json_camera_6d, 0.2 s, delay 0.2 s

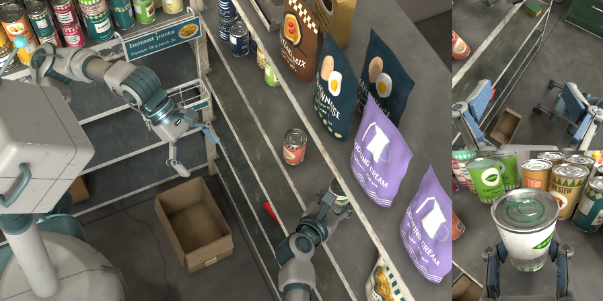R 267 104 1518, 56 -50 66, 82 48 -32, 51. L -55 18 1472, 58 72 38, -60 70 -39, 96. Base. Camera 2419, -3 -50 -86
{"right": {"position": [0.267, 0.104, 1.518], "rotation": [0.160, -0.717, -0.679, 0.816, 0.483, -0.318], "gripper": 0.051}, "left": {"position": [-0.055, 0.018, 1.472], "rotation": [0.547, 0.003, -0.837, -0.601, 0.698, -0.389], "gripper": 0.096}, "base": [0.000, 0.000, 0.000]}

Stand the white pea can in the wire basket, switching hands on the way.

{"right": {"position": [0.210, 0.172, 1.482], "rotation": [0.154, -0.719, -0.677, 0.825, 0.470, -0.312], "gripper": 0.041}, "left": {"position": [-0.055, 0.019, 1.471], "rotation": [0.546, 0.004, -0.838, -0.601, 0.698, -0.389], "gripper": 0.096}, "base": [0.000, 0.000, 0.000]}
